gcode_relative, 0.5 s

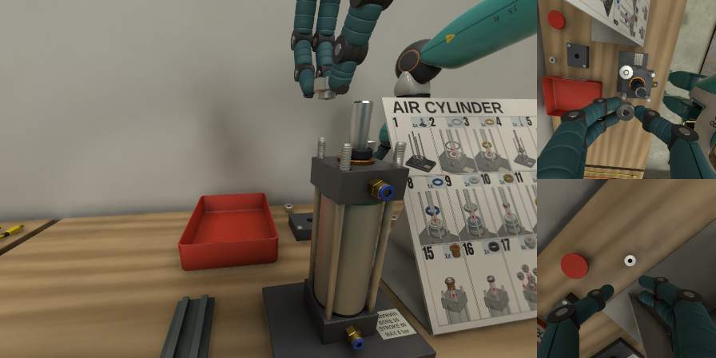R 564 -340 94, 0 0 -100, -61 -79 0, 33, tips 0 -26 145, 12 24 146, -12 24 146. L 389 -98 273, 0 0 -100, -100 -6 0, 16, tips 0 18 145, 12 -15 147, -12 -16 146. Base. Head -9 17. Camera 200 -15 241, 94 -14 -30, -15 -99 0

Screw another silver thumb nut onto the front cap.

T1 G91 G1 X0.0 Y0.0 Z0.0 A0.0 B0.0 C0.0 S32.9
T2 G91 G1 X1.2 Y-1.4 Z-23.6 A0.0 B0.0 C-0.3 S1.7
